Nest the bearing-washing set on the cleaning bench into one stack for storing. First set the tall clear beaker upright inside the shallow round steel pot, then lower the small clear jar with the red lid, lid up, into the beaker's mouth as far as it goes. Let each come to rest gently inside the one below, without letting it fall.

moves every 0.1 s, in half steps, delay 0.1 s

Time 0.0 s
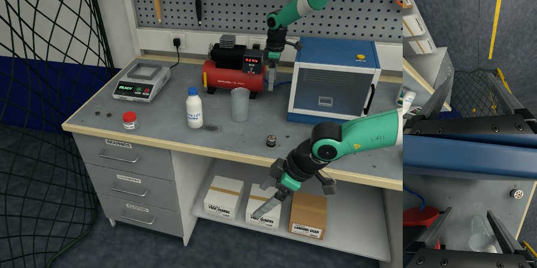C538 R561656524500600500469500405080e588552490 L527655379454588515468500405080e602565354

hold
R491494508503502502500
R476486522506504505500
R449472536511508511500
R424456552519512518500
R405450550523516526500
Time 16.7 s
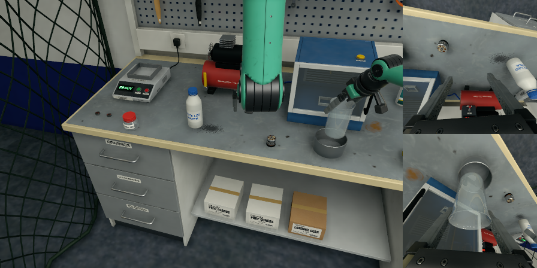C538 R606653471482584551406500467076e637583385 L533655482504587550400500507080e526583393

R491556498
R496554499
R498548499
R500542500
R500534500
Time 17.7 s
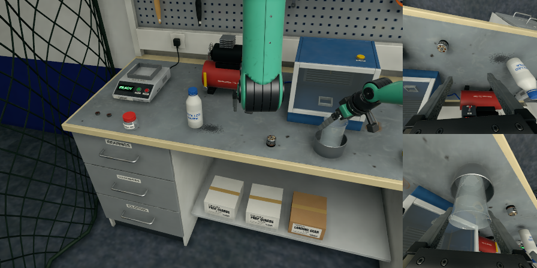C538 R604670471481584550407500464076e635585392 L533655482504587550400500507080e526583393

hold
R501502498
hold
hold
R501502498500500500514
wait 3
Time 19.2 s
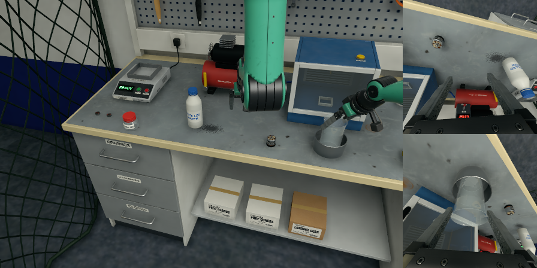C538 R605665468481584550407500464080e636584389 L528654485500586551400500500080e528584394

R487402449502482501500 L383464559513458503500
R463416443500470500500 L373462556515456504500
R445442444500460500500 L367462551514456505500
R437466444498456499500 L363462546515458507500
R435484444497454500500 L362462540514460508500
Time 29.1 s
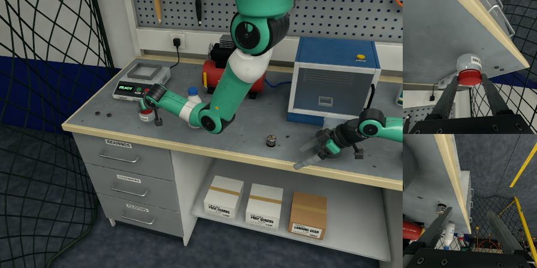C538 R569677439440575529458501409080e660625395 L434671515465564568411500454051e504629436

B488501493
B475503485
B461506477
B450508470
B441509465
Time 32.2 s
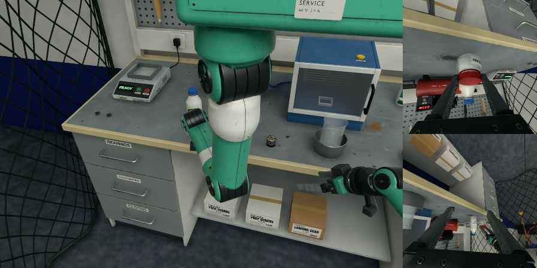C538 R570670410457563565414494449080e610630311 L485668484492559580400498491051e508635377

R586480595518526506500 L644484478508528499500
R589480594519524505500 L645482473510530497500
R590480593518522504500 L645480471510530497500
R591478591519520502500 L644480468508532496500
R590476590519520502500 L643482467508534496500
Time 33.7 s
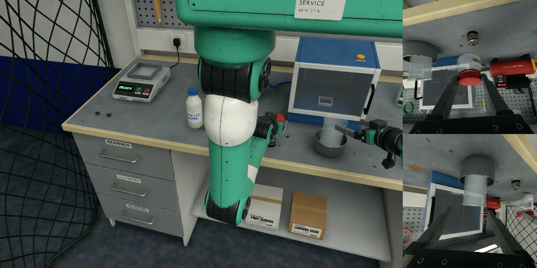C538 R612657456478537590403500476080e606635342 L555658467537547580409500542051e506634362

R500500500
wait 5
R495510506502494501500
R493520512503490502500
R488530521506484502500
R486534527508482503500
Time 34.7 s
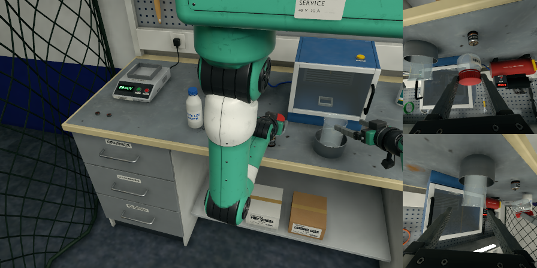C538 R611659457476536590403500474080e607635344 L555658467537547580409500542051e506634362

R483536532508480503500
R481534534508478503500
R480528535508480503500
R480522535506482502500
R480516535504488501500
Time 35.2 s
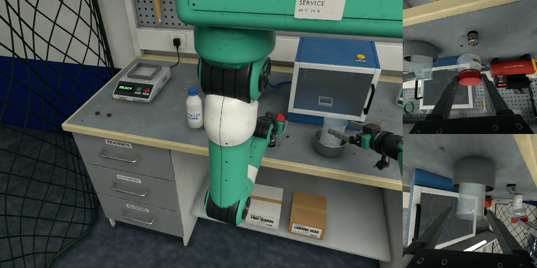C538 R608666463463531588408500461080e611633353 L555658467537547580409500542051e506634362

R480514535
R484510531
R489508524
R493504515500500500500
hold
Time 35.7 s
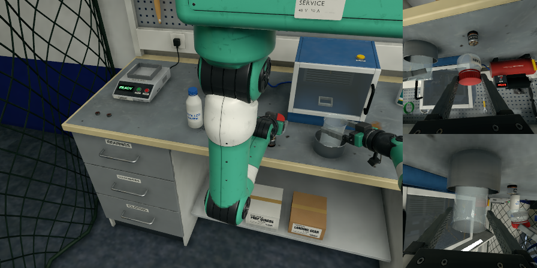C538 R605668470458529586410500456080e613630362 L555658467537547580409500542051e506634362

hold
hold
R500500500500500500492
hold
hold
R500500500500500500492
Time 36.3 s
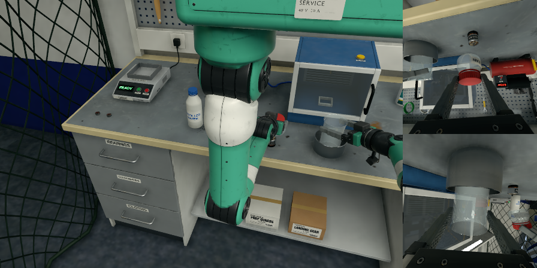C538 R604669471458529586410500456072e613630363 L555658467537547580409500542051e506634362

hold
R500500500500500500492
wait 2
R496498499501500493500 L499496502498500493500
R488494499499500484500 L499494502497500485500
R480488500501500473500 L500494503492500474500
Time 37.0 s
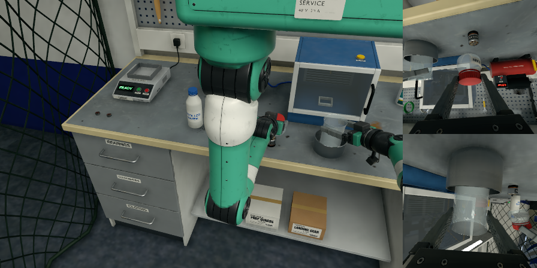C538 R604669471458529586410502456071e613630363 L555658467538547580409502542051e506634362

R473486499500500464500 L503496502490498467500
R473484499502500458500 L504502501487498462500
R473488499502500456500 L507506501484500459500
R474492500504500455500 L508510499482500458500
R474496500503500454500 L511510499481502460500
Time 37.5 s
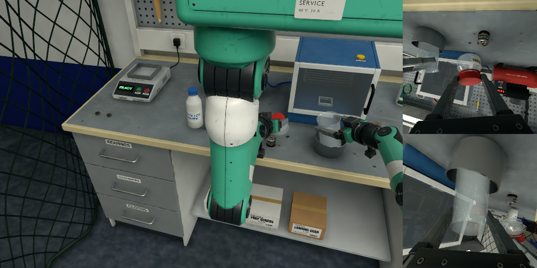C538 R599666470467539586414525456071e609632359 L556658467549543576413528540051e507634362

R477500500503500454500 L512512497481500460500
R481502498502500456500 L514512495479502458500
R484506498502500456500 L512512494479500458500
R487506500503500454500 L511508496479500458500
R489508501503500454500 L512506497482500458500
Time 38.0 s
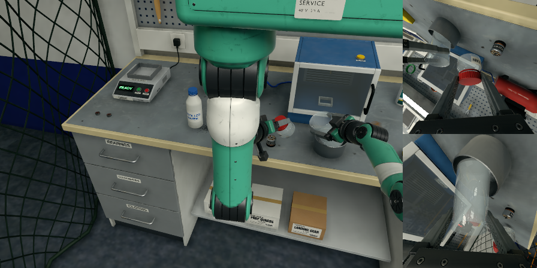C538 R594666470481546587427552456071e605632356 L559661466561537570426557535051e509635363

R492508501503500454500 L511504499482500458500
R493508499501500453500 L508502499485500458500
R494508501501500453500 L507500501485498458500
R494508501501500453500 L503500502485496458500
R496508499502500456500 L502498504485496458500
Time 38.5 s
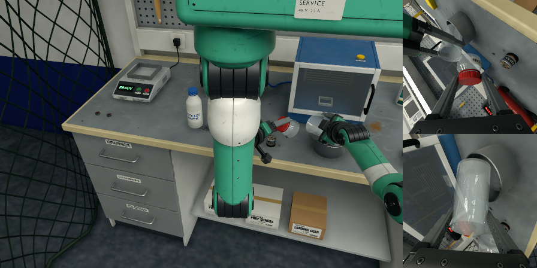C538 R592668470497549587448574457071e602632356 L561661466570525566447581526051e510635365

R496508499502502456500 L501498506485494458500
R496508499502502456500 L499498504485494461500
R494506501502500458500 L500502503487492465500
R494504501503500464500 L503504502489494469500
R497502500501500473500 L517510501491494475500
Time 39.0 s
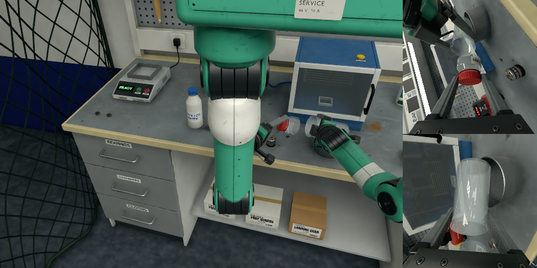C538 R591670470513547588474587458071e599632358 L561661467573512568471595514051e510635368

R497502500500500480500 L528514499492496481500
L535514497
L532512497
L522506497
L511504499499500502500
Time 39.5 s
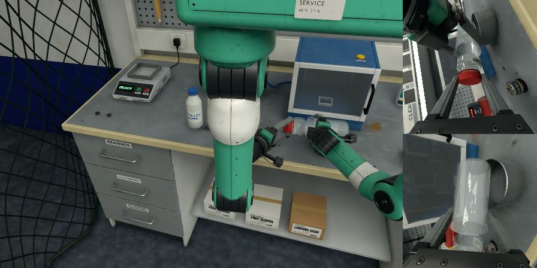C538 R591670470518545588484589458071e597631359 L566664467572507569481598510051e510635369

hold
R500500500501500498500
hold
hold
hold
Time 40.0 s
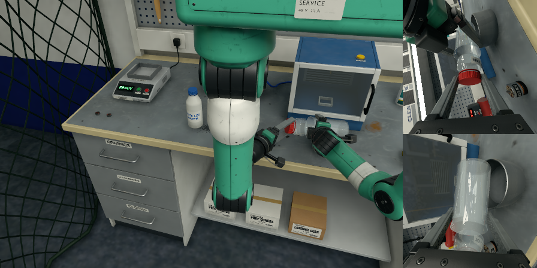C538 R591670470518544588484589458071e597631359 L567664467572508569480598509051e510635370

hold
L510500500
L520500500
L528502499
L530504501
L528504499
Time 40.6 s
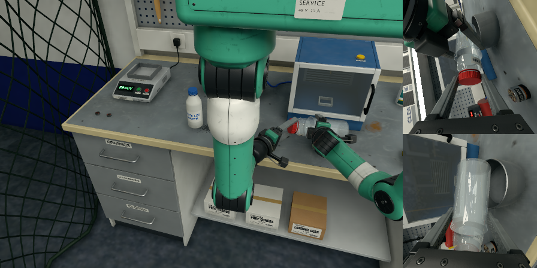C538 R591670470518544588484589458071e597631359 L570664467572508569480598509051e510635370

L524504501
L520504500
L514504501
L510502500
hold
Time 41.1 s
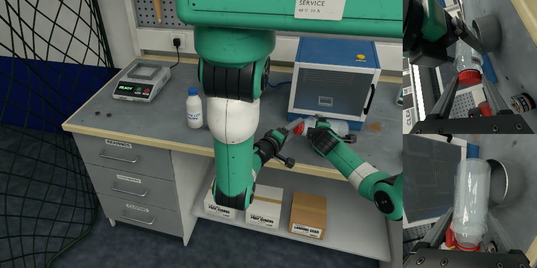C538 R591670470518544588484589458071e597631359 L575665467572508569480598509051e511635372

hold
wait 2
L504500501
L509502502
L513502500
L514502501
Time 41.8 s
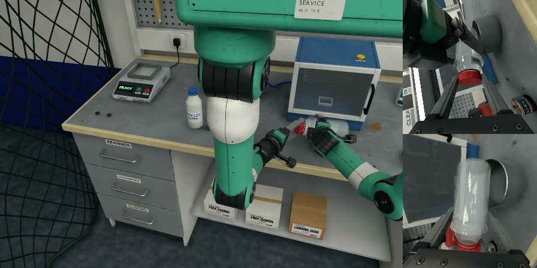C538 R591670470518544588484589458071e597631359 L576665467572508569480598509051e511635372

L516502499
L514504501
L513502500
L513502500
L513502500
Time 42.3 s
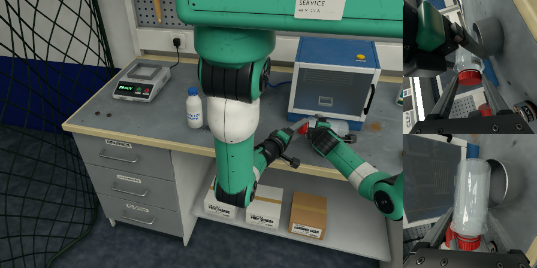C538 R591670470518544588484589458071e597631359 L579666467572508569480598509051e512635374

L513504500
L510502500
hold
hold
hold
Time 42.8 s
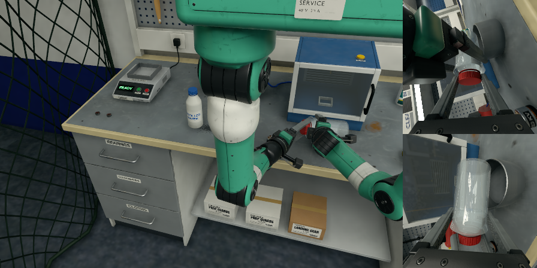C538 R591670470518544588484589458071e597631359 L581666467572508569480598509051e512635375

L500500500501500498522
hold
hold
hold
hold
hold
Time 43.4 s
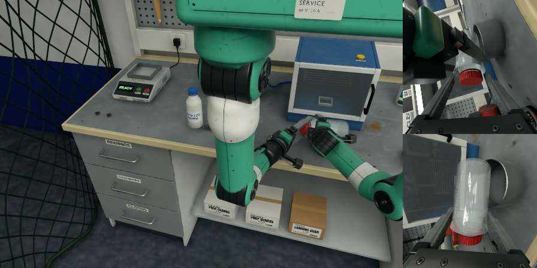C538 R591670470518544588484589458071e597631359 L581666467572507569481598510073e512635375

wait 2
L497500500
L484496501
L470490499
L471474498
L482460496
L502462497
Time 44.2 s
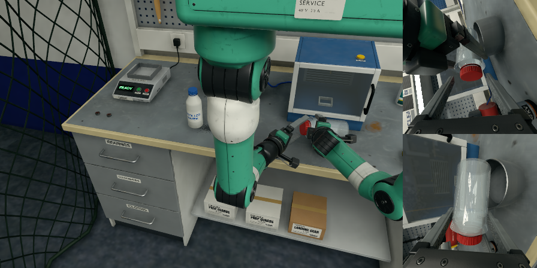C538 R591670470518544588484589458071e597631359 L577665467572507569481598509073e511635373

L517472498
L527488498
L528498499500500500500
R500500500500500503500 L522502502
R500498500499500507500
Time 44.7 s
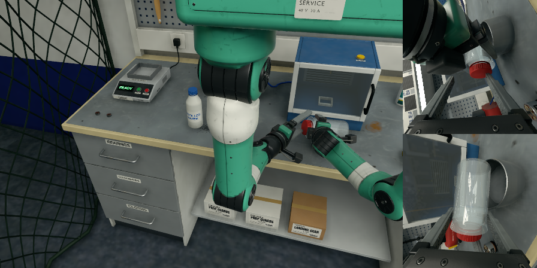C538 R591670470518544588484589458071e597631359 L580660466572507569481598509073e511635372

R503498500500500510500 L487496500
R503496500499500512500 L460492499
R503498500499500512500 L428492502502498507500
R500498500499500512500 L406496503506496515500
R502498501500500510500 L404504509509494527500
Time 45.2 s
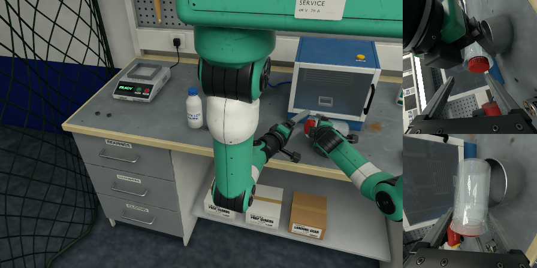C538 R591670470515546588478588458071e598632358 L576659466572508569480598510073e510635370

R502498501501500508500 L411512514510494536500
R503498500501500508500 L420520519511494541500
R503498500501500508500 L426524523510494543500
R501498498499500507500 L430526524507496546500
R500498500499500507500 L432528526504496546500
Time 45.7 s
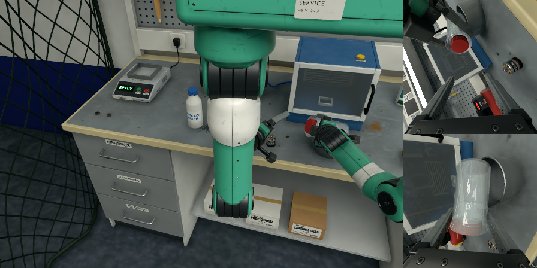C538 R591670470512547588472586458071e599632358 L558662469566520572457589515073e510635366

R500498500499500507500 L433528527502496547500
R502498501499500507500 L433530527500496546500
R502498501499500507500 L433532527497496546500
R502498501499500507500 L431532527494496546500
R502498501501500508500 L429532529493496545500
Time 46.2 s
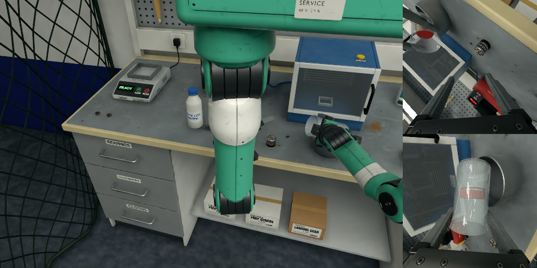C538 R591669470509548587468585457071e599632357 L544667474555538574430570516073e510635368

R503498500500500510500 L429532526493494545500
R501496498500500513500 L430530524493494545500
R500496500499500514500 L432526523492492547500
R502496501499500517500 L433522524492492547500
R502496501500500520500 L436520524492492547500
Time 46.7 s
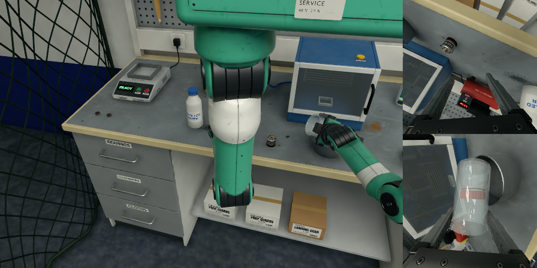C538 R592669470505548587461582457071e600632357 L530674480537557574411545510073e510635374

R504494501499500527500 L440516522493494545500
R504492498498500532500 L445514518496494545500
R507492501499500537500 L455508516496496540500
R507492501498500542500 L465506513497496536500
R507492501498500544500 L475502509499498527500
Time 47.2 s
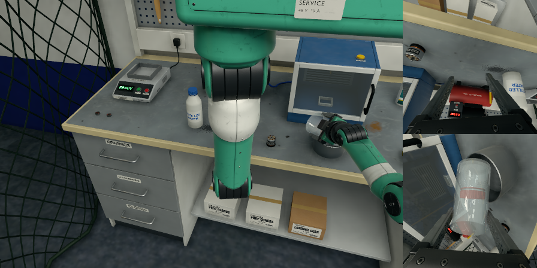C538 R592668470496549587446572457071e602632356 L518677484513568572401514505073e510634379

R510490500499500547500 L485502506500498520500
R510490500499500547500 L492500504
R513490500499498547500 L496500502501500506500
R516492502500498546500 L499498502500500503500
R520494500500500546500
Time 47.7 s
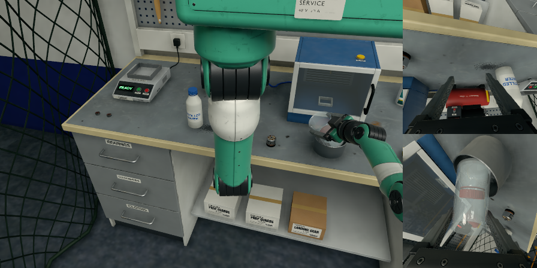C538 R594666470480546586425550456071e605632356 L514678486503569572400501504073e511634380

R523498500500500546500
R524502501498500544500 L500500500
R524504501498500542500
R523506503498500539500
R522508502499500534500
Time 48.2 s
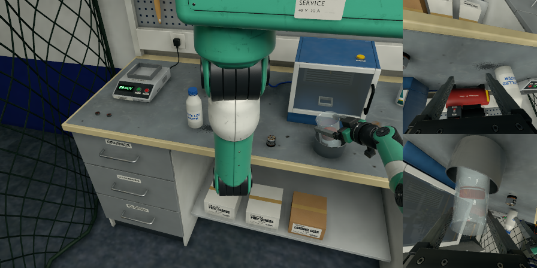C538 R599666471466538586413523456071e609632359 L514677486503569572400500504073e511634380

R519510502499500530500
R514508501500500523500
R513508500498500519500
R510506500497500513500
R507506501498500509500
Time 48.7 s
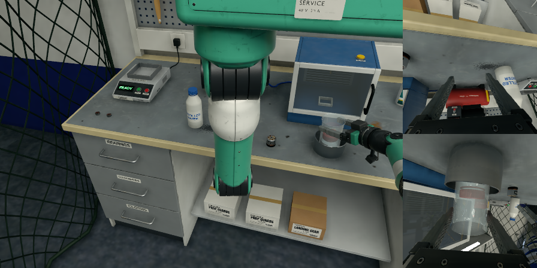C538 R603668471459530586411504456071e612630362 L514677486503569572400500504073e511634380

hold
R500502500500500503500
hold
hold
hold
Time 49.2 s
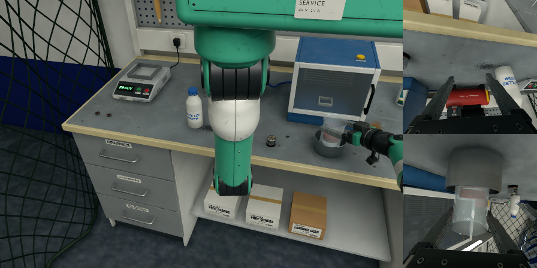C538 R604669471457529586410500455071e613630363 L514677486503569572400500504073e511634380

hold
hold
R500500500500500500514
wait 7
R505498491
R512494479
